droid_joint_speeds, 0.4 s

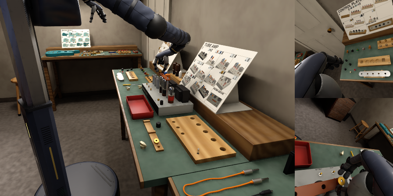R joints 46 37 -54 61 101 -84 -100, 518 -230 180, -3 10 -99, -33 94 11, 20, tips 14 29 125, 24 64 126, 6 64 126, -10 40 66, -21 39 59. L joints 33 74 -18 129 63 -84 43, 459 331 453, 0 0 -100, -100 0 0, 96, tips 15 12 123, 21 -106 124, 4 -106 125, -13 -107 122, -28 -104 102. Torso joints 931. Base. Camera -291 -955 450, 64 66 -38, 72 -69 0

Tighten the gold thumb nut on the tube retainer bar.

[0.00, 0.00, 0.00, 0.01, 0.00, 0.00, 0.01, 0.86, 0.001, -0.006, 0.000, 0.000, -0.015, 0.000, 0.000, -0.002, 0.001, 0.000, 0.000, 0.000, 0.000, 0.000, 0.000, -0.01, 0.01, 0.01, 0.00, 0.01, 0.01, 0.00, 0.00, 0.000, 0.000, 0.000, 0.000, 0.000, 0.000, 0.000, 0.000, 0.000, 0.000, 0.000, 0.000, 0.000, 0.000, 0.000, 0.000, 0.000, 0.000, 0.000]
